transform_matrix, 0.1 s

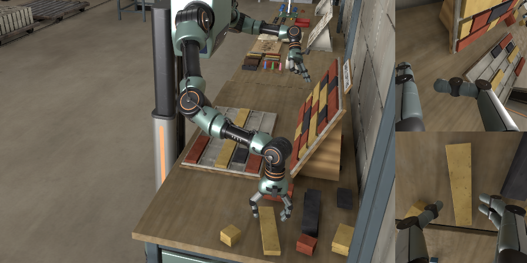R 441 -590 932, 0 0 -100, 98 22 0, 67, tips 0 -43 145, 12 42 146, -12 42 147. L 434 344 1047, 17 -63 -75, -62 -66 42, 54, tips 0 -28 107, 12 -94 136, -12 -103 128. Base. Camera 507 -1642 1791, -25 84 -48, 96 28 0
right matrix: -0.215 0.977 -0.003 0.441 0.977 0.215 0.001 -0.590 0.001 -0.003 -1.000 0.932; gripper: 0.067; thumb: 0.000 -0.043 0.145; index: 0.012 0.042 0.146; middle: -0.012 0.042 0.147
left matrix: 0.764 -0.622 0.171 0.434 -0.398 -0.662 -0.635 0.344 0.508 0.417 -0.753 1.047; gripper: 0.054; thumb: 0.000 -0.028 0.107; index: 0.012 -0.094 0.136; middle: -0.012 -0.103 0.128
base: 0.000 0.000 0.000

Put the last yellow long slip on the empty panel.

right matrix: -0.215 0.977 -0.001 0.442 0.977 0.215 -0.003 -0.591 -0.002 -0.001 -1.000 0.922; gripper: 0.068
left matrix: 0.764 -0.622 0.171 0.433 -0.398 -0.662 -0.635 0.345 0.508 0.417 -0.753 1.047
